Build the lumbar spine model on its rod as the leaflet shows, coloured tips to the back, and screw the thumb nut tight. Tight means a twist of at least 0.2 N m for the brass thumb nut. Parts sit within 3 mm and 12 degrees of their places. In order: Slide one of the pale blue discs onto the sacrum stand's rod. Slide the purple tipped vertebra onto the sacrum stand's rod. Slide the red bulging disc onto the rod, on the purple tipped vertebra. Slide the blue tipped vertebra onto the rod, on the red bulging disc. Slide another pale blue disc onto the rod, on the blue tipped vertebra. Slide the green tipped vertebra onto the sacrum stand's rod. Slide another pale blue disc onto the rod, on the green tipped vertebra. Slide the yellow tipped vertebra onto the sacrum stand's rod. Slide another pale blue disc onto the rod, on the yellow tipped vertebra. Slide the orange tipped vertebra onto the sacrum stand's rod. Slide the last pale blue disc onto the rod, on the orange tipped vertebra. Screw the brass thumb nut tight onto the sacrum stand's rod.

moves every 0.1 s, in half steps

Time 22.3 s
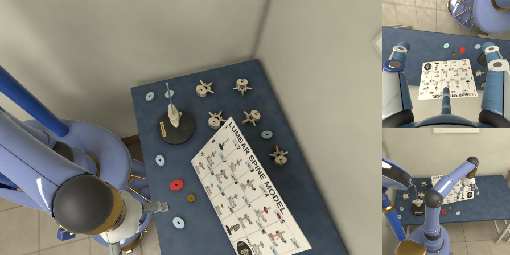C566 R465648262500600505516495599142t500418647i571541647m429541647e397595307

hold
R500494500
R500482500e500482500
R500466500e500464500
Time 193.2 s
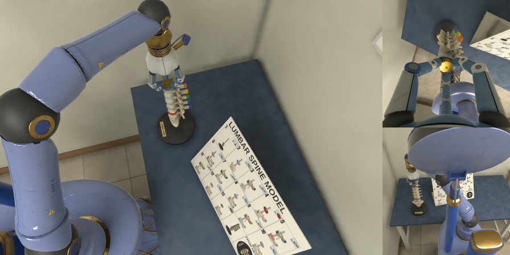C566 R478664367501600496514496401023t500481646i518510647m484510646e431591300

R500500500500610500500
R500500500498604500500i489492494m509494496
R500500500498566500500
R500500500500522500500
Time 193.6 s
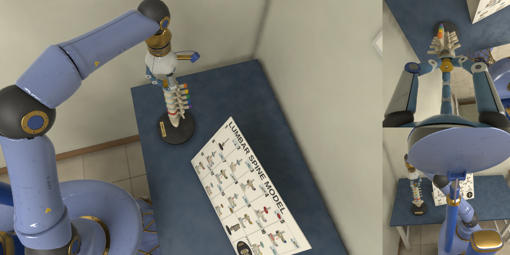C566 R479664367498600495447495415022t500481646i518510647m485509646e428592302

Rt500506497i490494495m507495497
R500500500500500500500t500505497i492496496m505496497
hold
Rt500504498i494497497m504497498
R500498500500494500500t500502500i498499500m501499500
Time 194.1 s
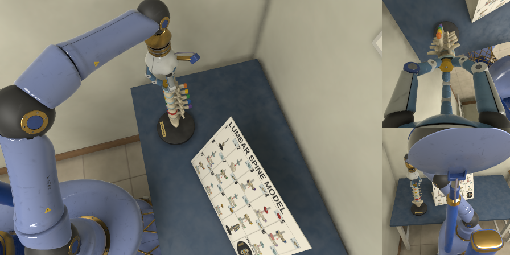C566 R479664367498600496446495416023t500481646i518510646m484509646e428592302

R500498500500482500500t500500501i500500501m499500500
R500500500500446500500t500499500i501500500m499501500
R500500500500408500500t500498500i502500500m499501500
R500500500500390500500t500497500i503500500m498502500
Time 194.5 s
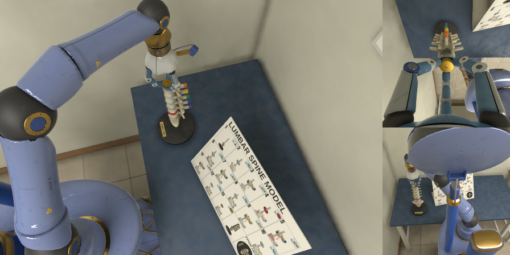C566 R478664367500600495483495402027t500479647i519511647m482510646e430591301

R500500500500390500500t500495500i505502500m495503500
R500500500502390500500
R500500498502388500500i502501499
R501498498500388500500
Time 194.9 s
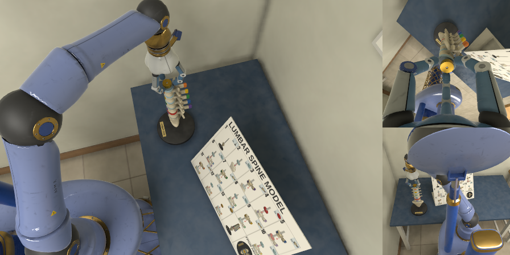C566 R477664367504600498563496422036t500474647i523513647m478513646e433590298

R502500500500390500500
R500500500500388500500
R500500498500388500500i500500501e509498494
R500498498500388500500
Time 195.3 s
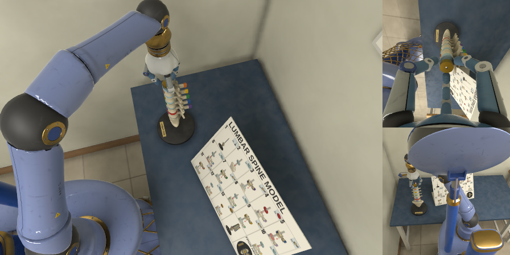C566 R477664365505600501600495496037t500474647i523513646m478513646e436589297

R502500500500390500500
R502500500500390500500
R500500500498388500500
R500500500498388500500
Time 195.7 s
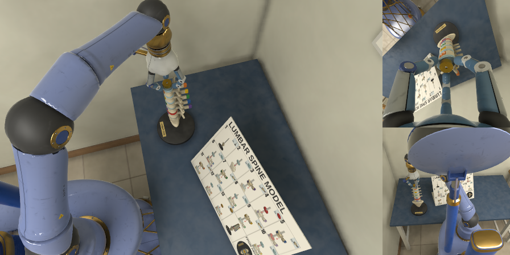C566 R478664364503600504569495572037t500474647i523513647m478513646e439589295

R502500500500390500500
R502498500500390500500
R500498500500390500500
R500500502500390500500
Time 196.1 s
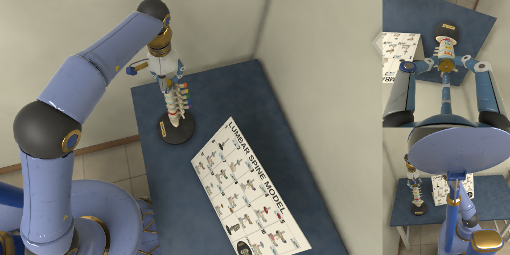C566 R479664364499600505492495600037t500474647i523513647m478513646e443590293

R500500500500388500500
R500500500500388500500
R500500500500388500500
R499500502500390500500
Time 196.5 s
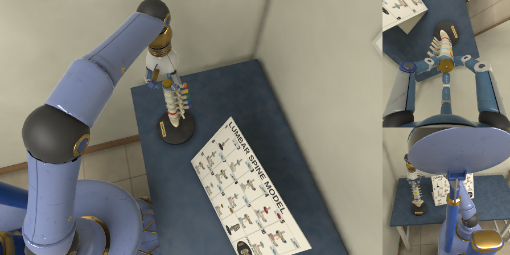C566 R481664365496600502420495560037t500474647i523513647m478513646e447590292

R498500500500390500500
R500500500500390500500e509502496
R500498500500388500500t500503500i497498500m502499501
R498498500500388500500t500509500i492496500m507496501
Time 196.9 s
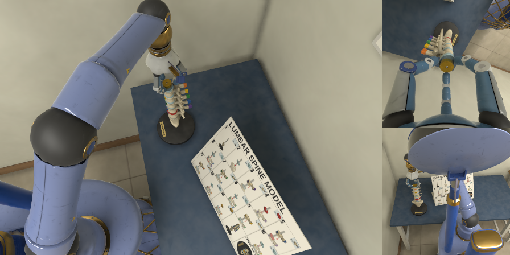C566 R480664367496600498402495479036t500474647i523513647m478513647e449591291

R500500498500398500500t500512500i490494500m510494500
R500500500500440500500t500502499i495497498m504498498
R500500502500492500500t500503496i492494494m505497495
R500502502500550500500t500507496i486491492m511494494
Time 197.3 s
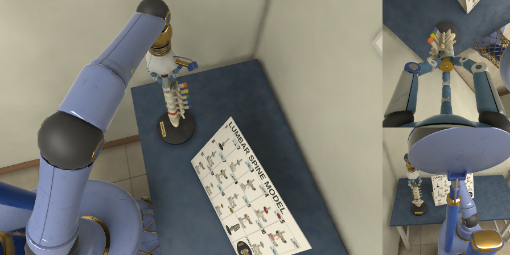C566 R480664367497600496421495439025t500481646i520512648m483510646e452591290

R500500500502592500500t500511497i483490493m513492495
R500500502502610500500
R500500500500614500500i481494493
R500502500500612500500t500510496i481496493
